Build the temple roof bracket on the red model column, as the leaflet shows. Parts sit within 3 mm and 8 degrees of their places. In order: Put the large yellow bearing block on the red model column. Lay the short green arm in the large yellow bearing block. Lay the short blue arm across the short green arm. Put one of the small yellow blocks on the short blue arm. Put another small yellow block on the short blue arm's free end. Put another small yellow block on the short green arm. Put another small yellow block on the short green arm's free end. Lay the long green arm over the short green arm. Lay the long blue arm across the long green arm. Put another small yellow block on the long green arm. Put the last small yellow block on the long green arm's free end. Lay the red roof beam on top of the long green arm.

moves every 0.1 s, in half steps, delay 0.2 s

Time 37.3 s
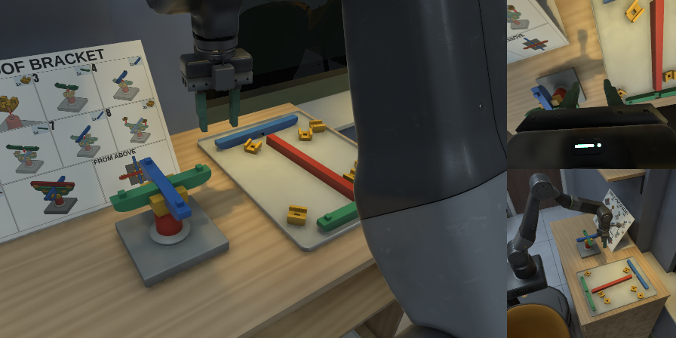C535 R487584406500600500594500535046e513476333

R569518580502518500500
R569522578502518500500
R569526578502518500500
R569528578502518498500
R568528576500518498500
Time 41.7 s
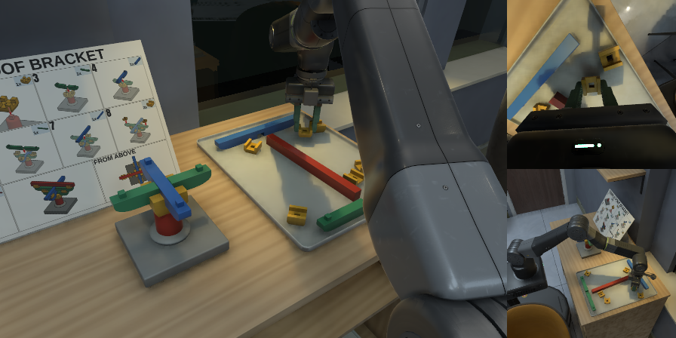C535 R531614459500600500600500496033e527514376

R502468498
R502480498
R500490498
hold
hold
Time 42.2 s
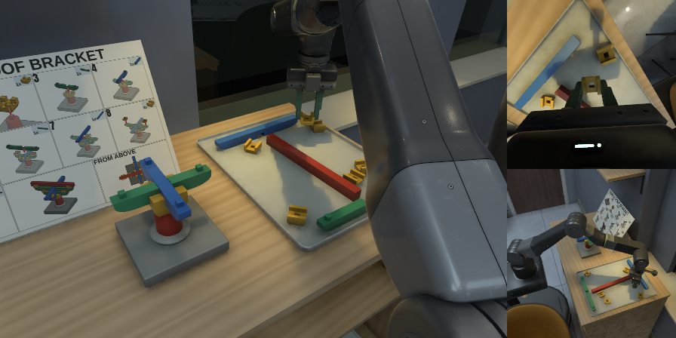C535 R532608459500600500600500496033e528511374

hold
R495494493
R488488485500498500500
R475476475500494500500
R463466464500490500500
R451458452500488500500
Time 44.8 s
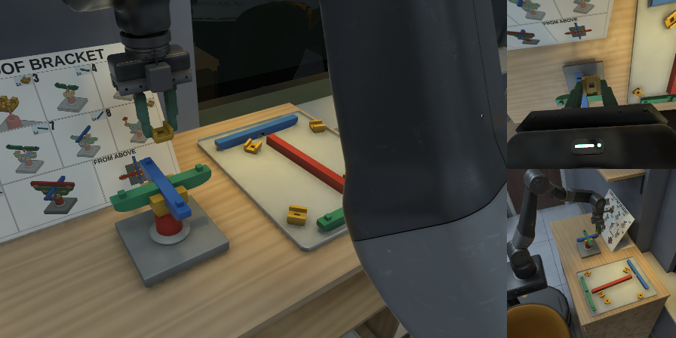C535 R457579385500600501584499554033e502473319

R493520491
R502510498
hold
hold
hold
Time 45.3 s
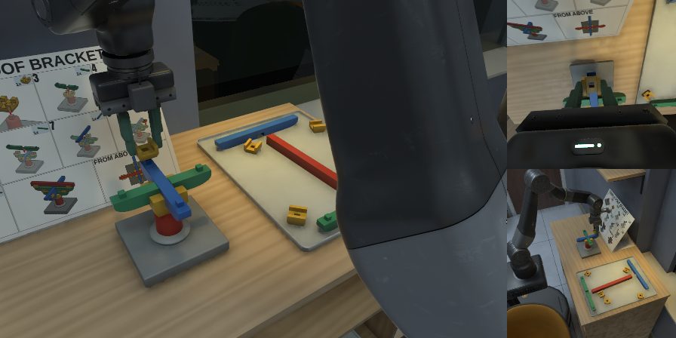C535 R454584382500600501584500555033e500474319

hold
hold
R502500500
hold
hold
R502498500
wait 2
R502502500
R502504500
R502506498
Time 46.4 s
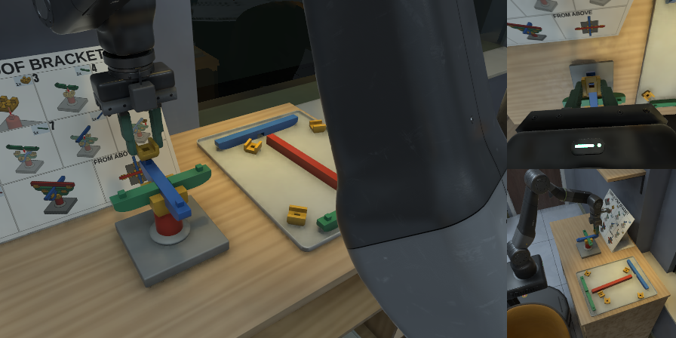C535 R454584382500600501584500555033e500474319

R502508498
R502508498500498500500
R502508500
R502508498
R502506498
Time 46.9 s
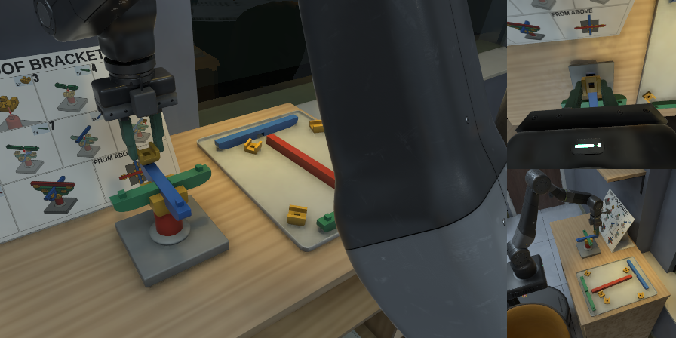C535 R454586382500600501583500555033e499475320

R502502498
hold
hold
R502498500500500500514
R502498500500500500510
hold
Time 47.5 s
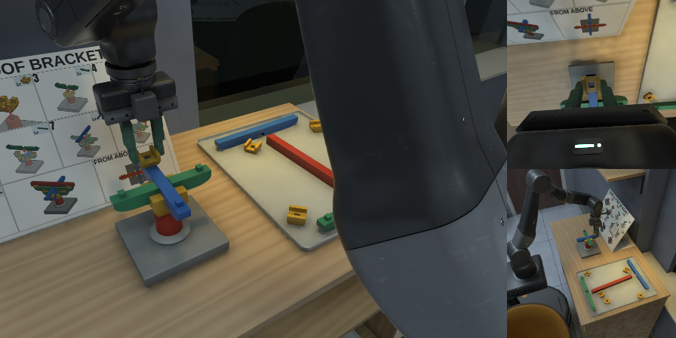C535 R454587382500600501583500555033e499475320

hold
R502498498
R500490498
R502480498
R508470499
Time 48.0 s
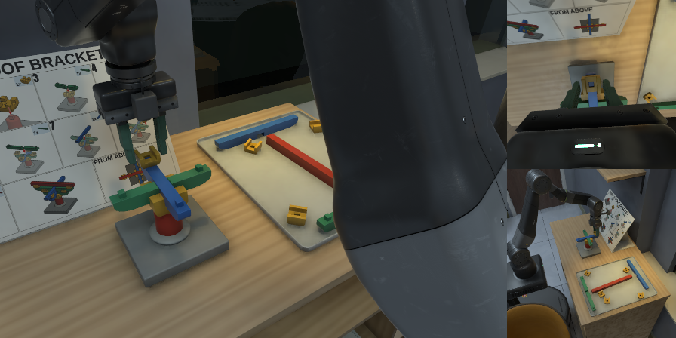C535 R454587382500600501583500555043e499475320

R520466499500498500503
R544472498500490500500
R570482497500480500500
R591494500500470500500
R603504503500466500500
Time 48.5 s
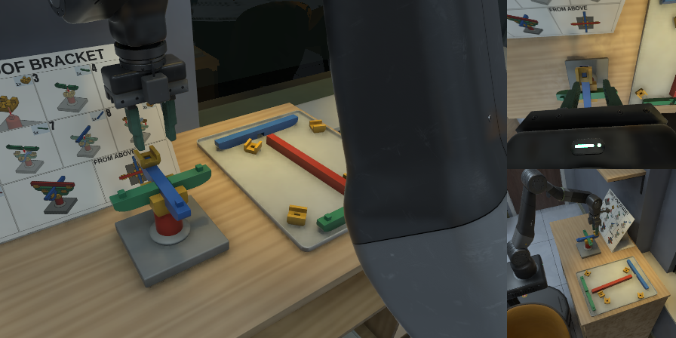C535 R463580382500600501579500562046e506471317

R607516502500464500500
R607524500500462500500
R605534499500462498500
R600542497500464498500
R594548496500464498500
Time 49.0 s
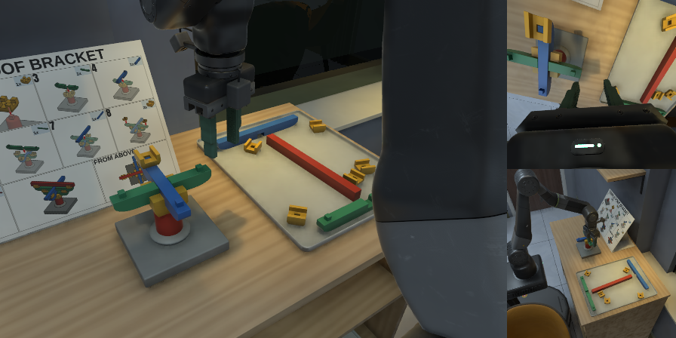C535 R491585382499600500553500585046e518467316

R590552494500462500500
R586558497500466500500
R579562500502472498500
R559562500502482498500
R536556499
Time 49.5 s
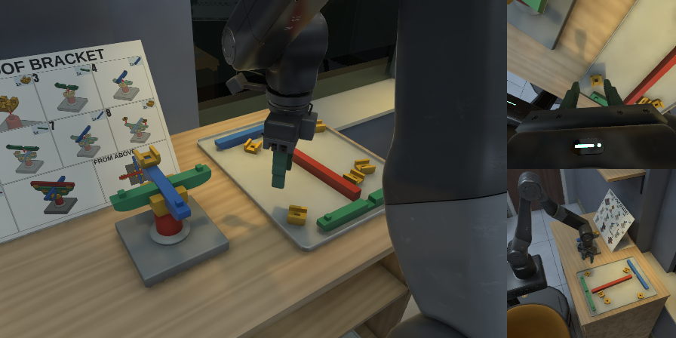C535 R515601382499600500524500597046e523469325

R516542498
R504526498
R500512498
hold
hold
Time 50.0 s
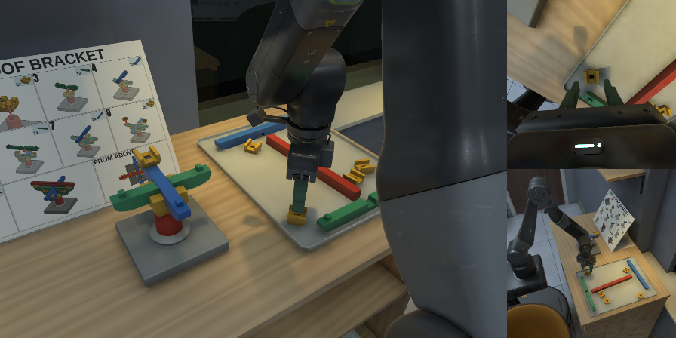C535 R520611382500600500521500598046e522473333

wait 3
R500500498
hold
hold
R500498498
hold
R500500498
R500508498
R500516498
R500526500
R498534500
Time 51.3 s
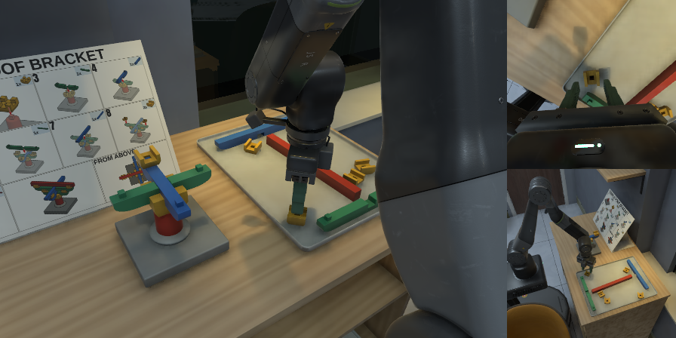C535 R520612382500600500521500598046e521474335

R500530498
R500520498
R500510498
hold
hold
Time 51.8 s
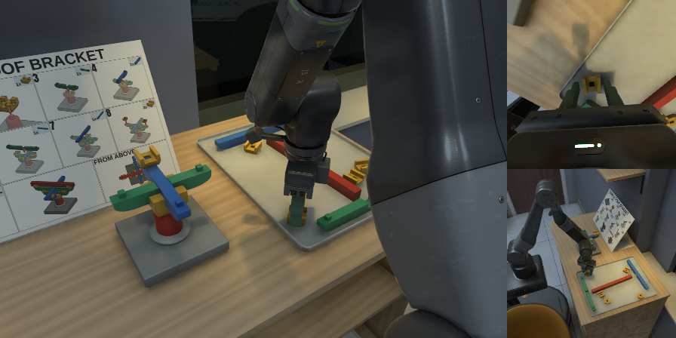C535 R519619382500600500521500598046e519478340

R502498498500500500477
hold
R500498500
hold
hold
hold
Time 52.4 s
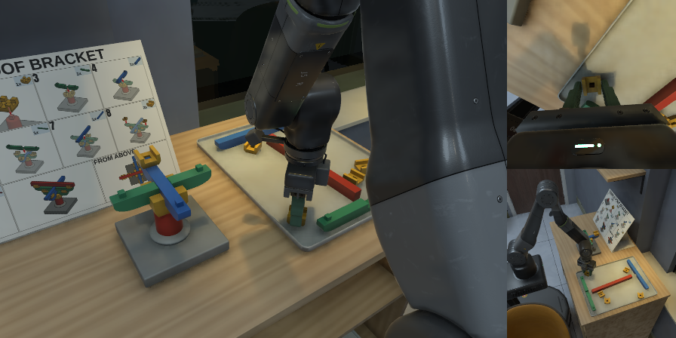C535 R519619382500600500521500598033e519478340

hold
R502492498
R502484498
R502472498
R502462498
R500458500
R500460500
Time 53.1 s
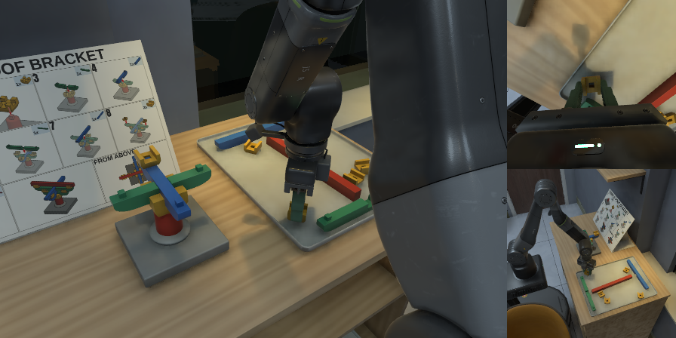C535 R520615382500600500521500598033e520475336

R502470498
R502480498
hold
hold
R500500498
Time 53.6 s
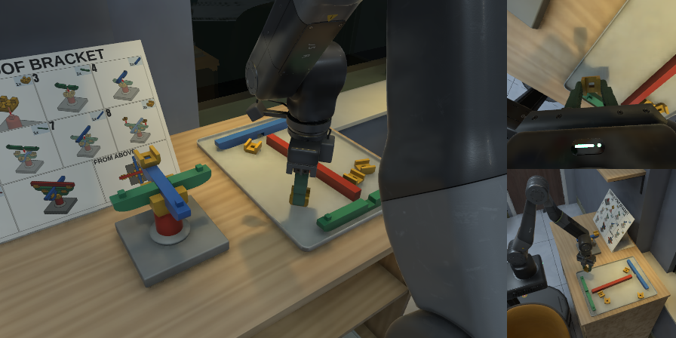C535 R520607382500600500521500598033e523472330

hold
R500498498
R495492495500504500500
R489482491500508500500
R480468486500514500500
R469456482500520500500
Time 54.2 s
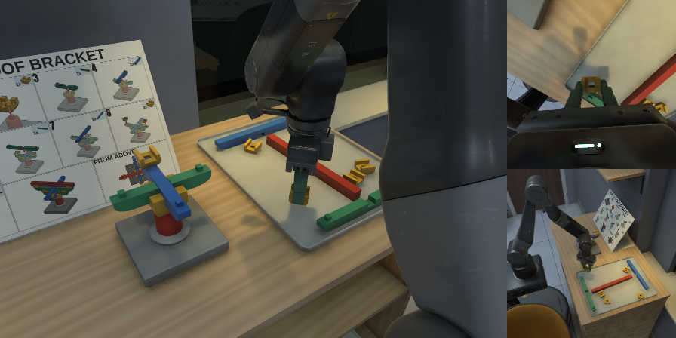C535 R519606382500600500523500597033e522471329

R456442473500526500500
R445430465500532500500
R436426460500536500500
R432428458500536502500
R428434459498536502500
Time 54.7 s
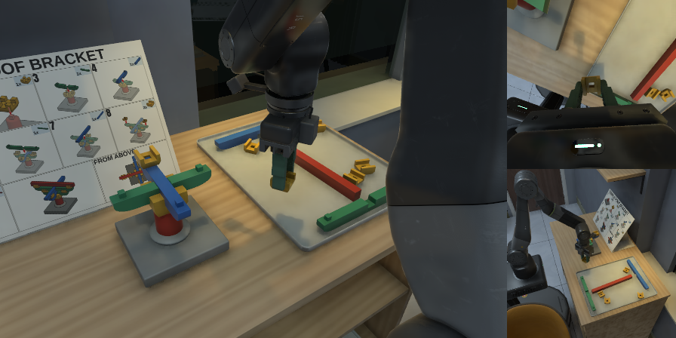C535 R508592375500600500546499589033e524464312

R424444457498536500500
R417462454498536500500
R415478451500536500500
R417496452500534500500
R424510455498530502500
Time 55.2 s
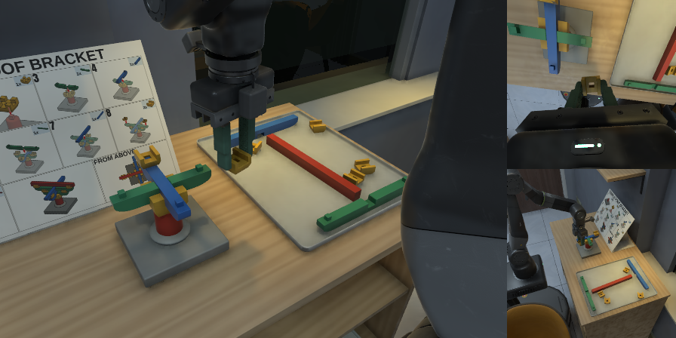C535 R487577363500600500573499568033e524462300

R444522469498518502500
R465530482
R485530492
R496524499
R502512500
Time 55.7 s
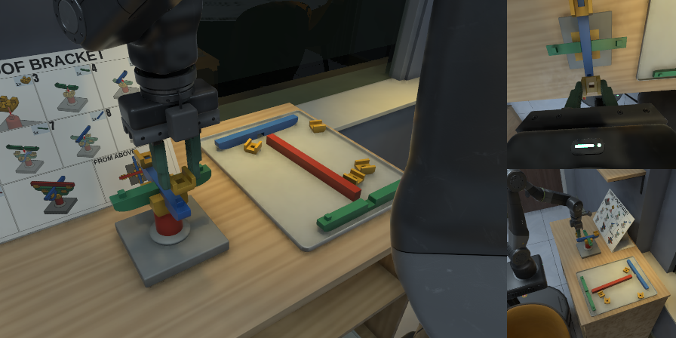C535 R472582355501600500584500555033e516463301

hold
hold
hold
R502502500
R502506500
R502508500
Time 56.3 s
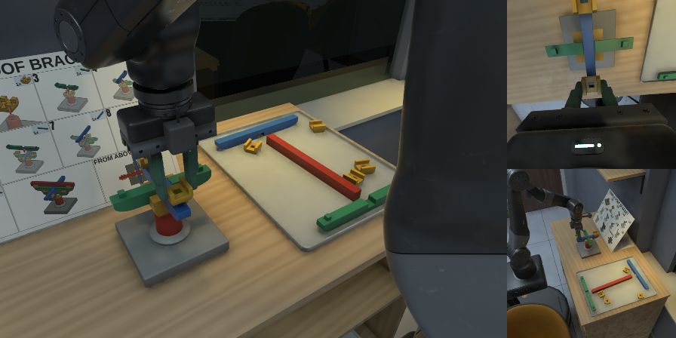C535 R472584355500600500584500555033e515464302

R500508498
R500508500
R502508500
R502506500
R502504500502498502500
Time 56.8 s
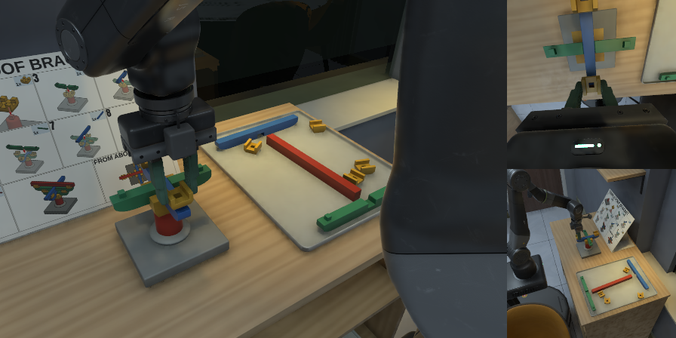C535 R472587355500600500584500555033e514464303

hold
R500500500
hold
hold
hold
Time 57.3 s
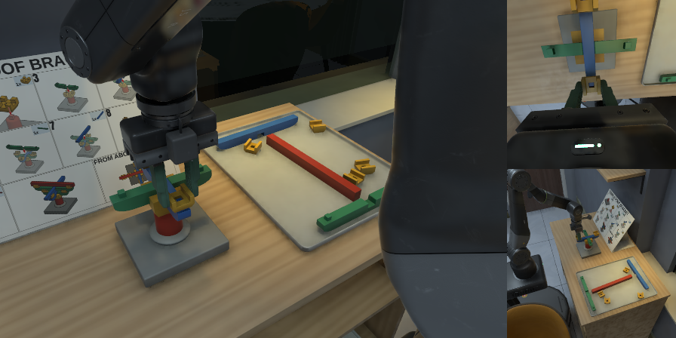C535 R472588355500600501583500555033e514464303

R502498498500500500514
R502498498500500500510
hold
R502500500
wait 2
R500494500
R500484500
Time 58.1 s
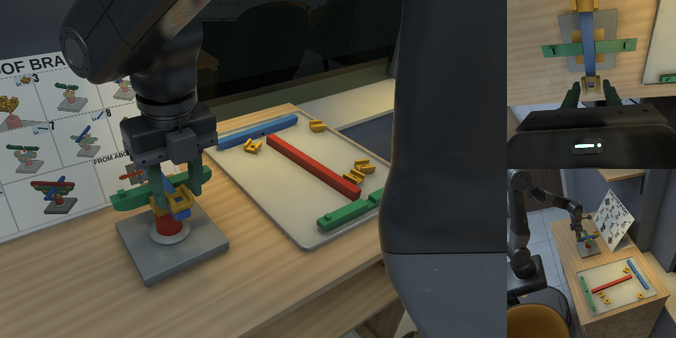C535 R472588355500600501583500555043e514464303

R502472504
R505464509
R512468527500504500503
R519478552500514500500
R524492576498524498500
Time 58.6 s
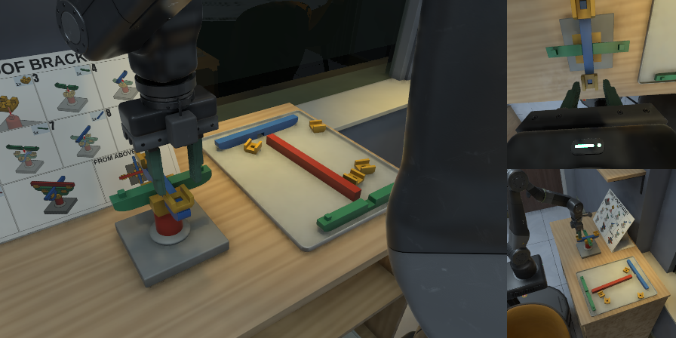C535 R473581358499600501584500555043e517463301

R526500591498530500500
R531506601500534500500
R536508604502534500500
R536512604502534500500
R533518603500534500500
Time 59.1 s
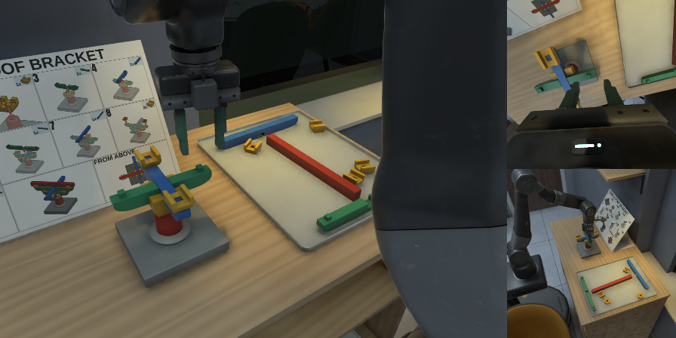C535 R480581383500600500596500529046e514468316

R533524601500536500500
R533528599502536500500
R533532599502534500500
R533538597502534500500
R530542595502534500500
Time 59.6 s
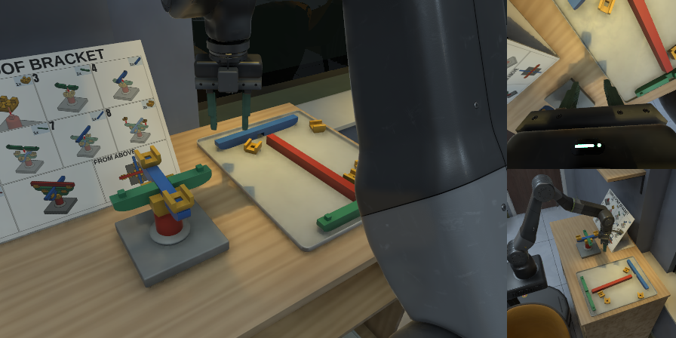C535 R489588410499600499600501497046e512478336

R528544593502534500500
R526546589500532500500
R523552586500530500500
R519556570502524500500
R512554549
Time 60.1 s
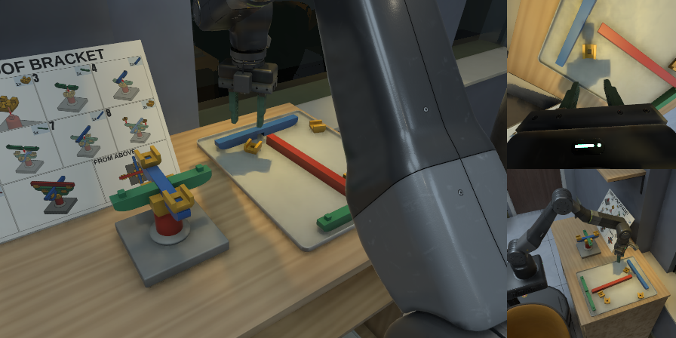C535 R497601436500600499594500466046e511495358

R505544526
R501532508
R500516500
hold
hold
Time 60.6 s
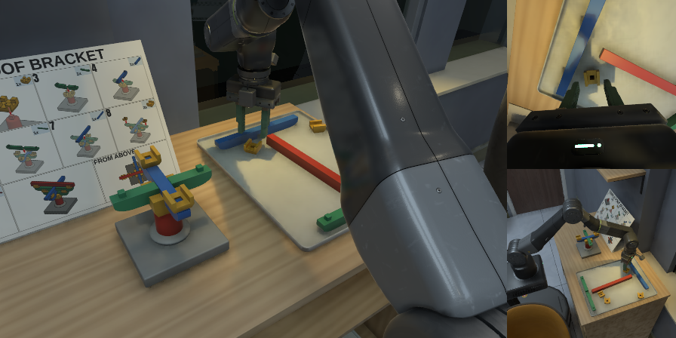C535 R498612443500600500592500462046e510504365

R500498498
hold
R500502498
R502508498
R502518498
R502528498500502500500
R500530498
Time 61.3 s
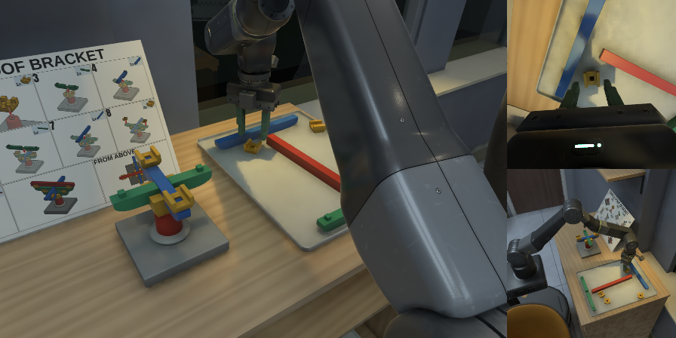C535 R499613443500600500592500462046e510505366

R500524498
R500514498
hold
hold
R500498498500500500477
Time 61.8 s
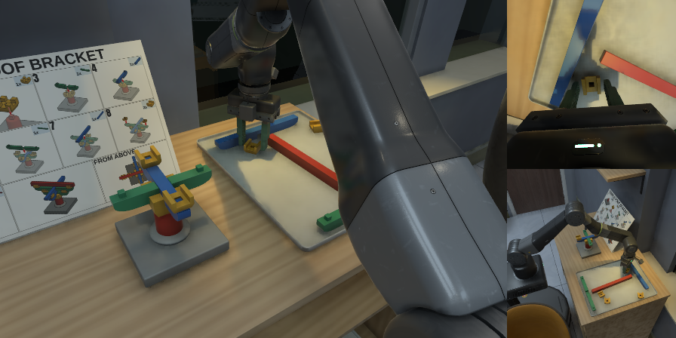C535 R499620443500600500592500461046e510508368

hold
hold
hold
hold
R500492498
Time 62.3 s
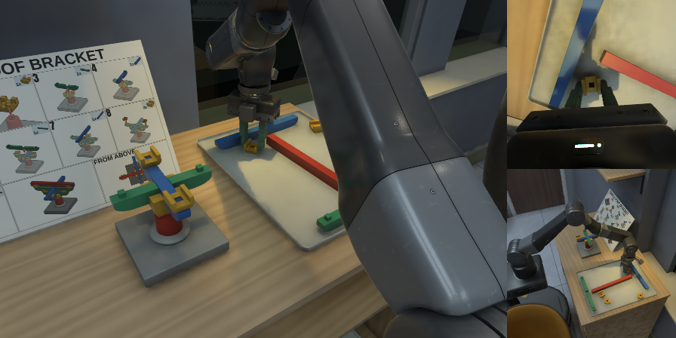C535 R499620443500600500592500461033e510508368

R500484500
R500470500
R500460498
R500456498
R500460498
R500470498
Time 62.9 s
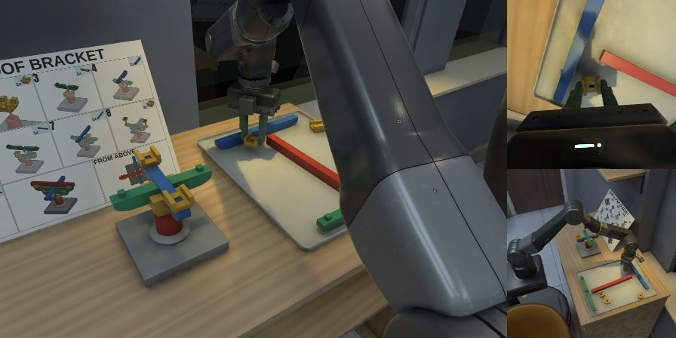C535 R499613443500600500592500461033e511504365

R502482498
R500492498
R500496498
hold
hold
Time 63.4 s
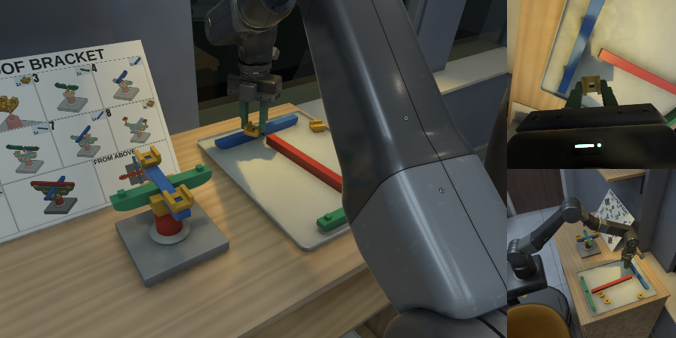C535 R499608443500600500592500461033e511502364

R497492492
R494484483500504500500
R490470471500510500500
R487456459500514500500
R482442442500518500500
R479434430500522500500
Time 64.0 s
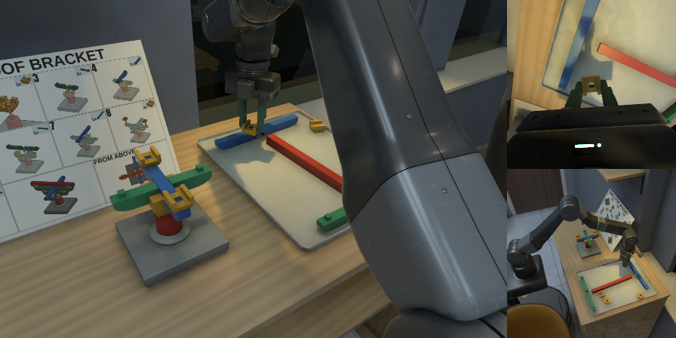C535 R497603439500600500590500457033e511496359

R476430422500522500500
R475432417500524500500
R473436415498524500500
R473442413498524500500
R470454409498524500500
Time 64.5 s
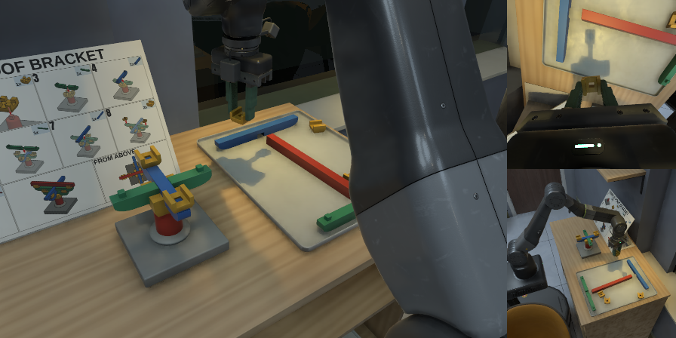C535 R491586419500600501579501439033e512480339

R467464403500524500500
R467478399500524498500
R469490399498522500500
R472504405498522500500
R473512415500520500500
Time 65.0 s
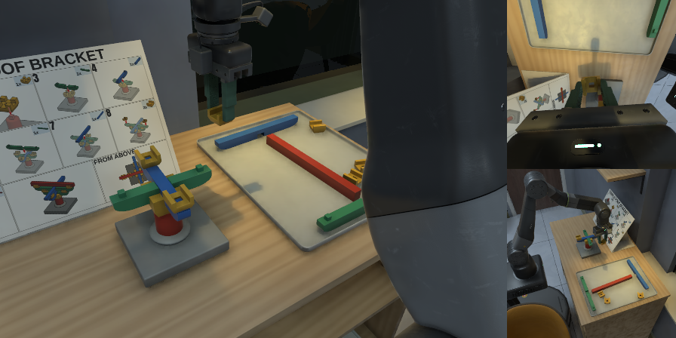C535 R482576394500600501563500423033e514469319

R480522438
R487530463
R494528485
R499520494
R502510500
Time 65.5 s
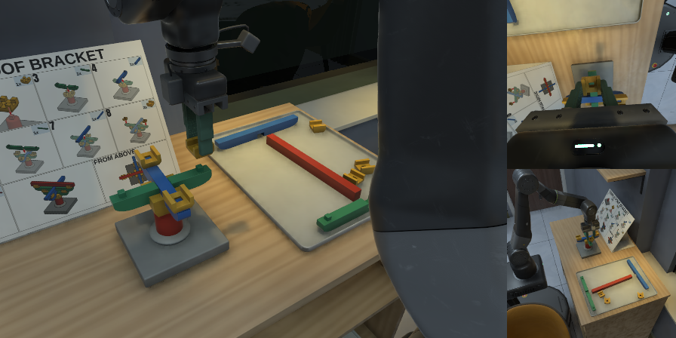C535 R477582377500600500555500416033e513467313

hold
hold
R500498498500502500500
hold
hold
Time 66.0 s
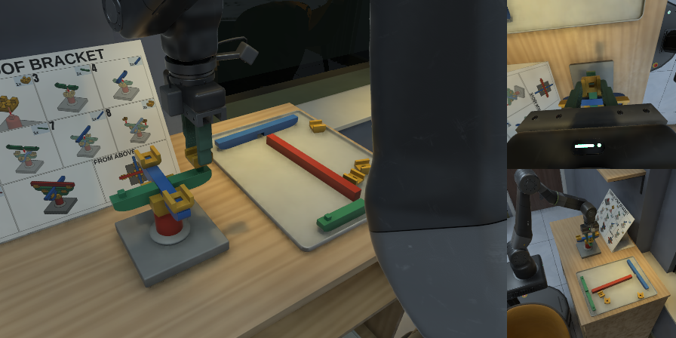C535 R476584377500600500554500416033e512468314

R502502500
R504506499500500502500
R502508500
R502508500
R502508500500498500500
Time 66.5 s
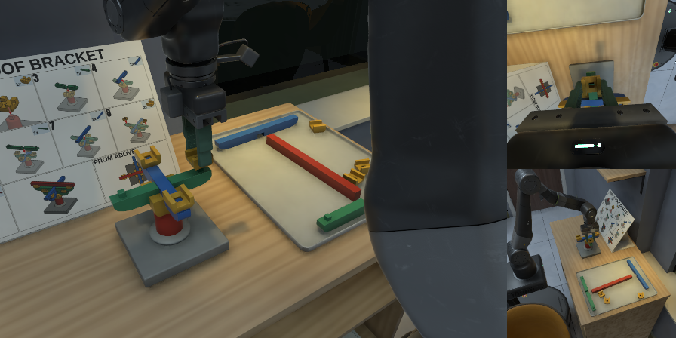C535 R477585377499600500554500416033e512468315

R502508500
R500506500500498500500
R498506498500496500500
hold
hold
